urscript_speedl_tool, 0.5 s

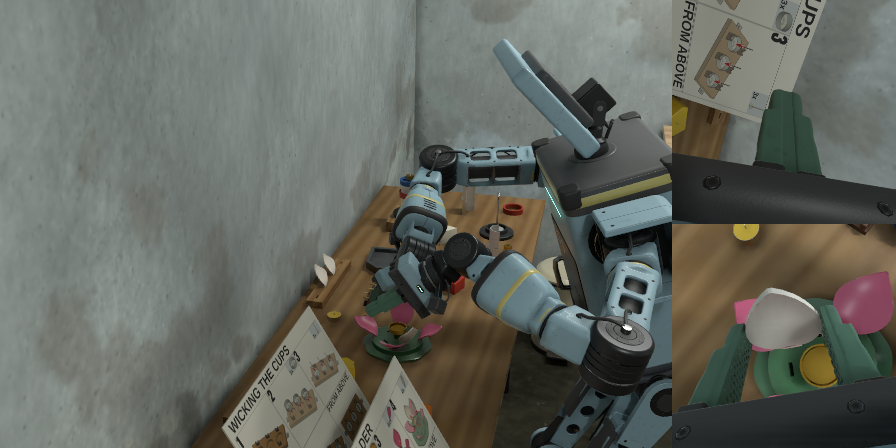R 94 954 1733, -32 78 53, 85 -1 52, 51. L 52 755 1316, -82 57 12, -56 -82 7, 0. Base. Camera 1096, -1 40 92, 100 2 0

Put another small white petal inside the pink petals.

speedl(in_tool([-0.025, 0.001, 0.022, 0.00, 0.01, 0.02]), a=5) # right
rq_move(159) # right
speedl(in_tool([0.000, 0.000, 0.000, 0.00, 0.00, 0.00]), a=5) # left
rq_move(255) # left
set_base([0.000, 0.000, 0.000])
